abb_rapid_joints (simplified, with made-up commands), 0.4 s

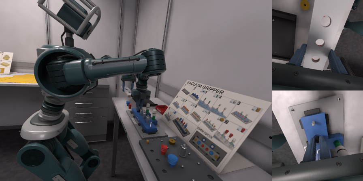R joints 104 16 -109 99 -78 73 -13, 419 -20 45, -1 -1 -100, 100 3 -1, 11. L joints 98 55 -91 118 -83 93 -26, 396 215 104, 0 1 -100, -100 -1 0, 56. Torso joints 369. Base. Camera 149 -727 345, 31 92 -24, 95 -29 10
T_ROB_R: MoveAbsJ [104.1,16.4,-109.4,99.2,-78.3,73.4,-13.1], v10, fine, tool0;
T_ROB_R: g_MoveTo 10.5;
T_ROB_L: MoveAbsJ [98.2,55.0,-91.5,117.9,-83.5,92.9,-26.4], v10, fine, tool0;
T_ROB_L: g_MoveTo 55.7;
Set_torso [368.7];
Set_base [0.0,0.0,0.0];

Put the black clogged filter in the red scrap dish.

T_ROB_R: MoveAbsJ [106.8,17.0,-107.4,99.8,-76.3,75.9,-13.1], v80, fine, tool0;
T_ROB_R: g_MoveTo 7.4;
T_ROB_L: MoveAbsJ [98.3,55.0,-91.4,118.0,-83.4,93.0,-26.3], v10, fine, tool0;
T_ROB_L: g_MoveTo 49.7;
Set_base [0.1,0.0,0.0];
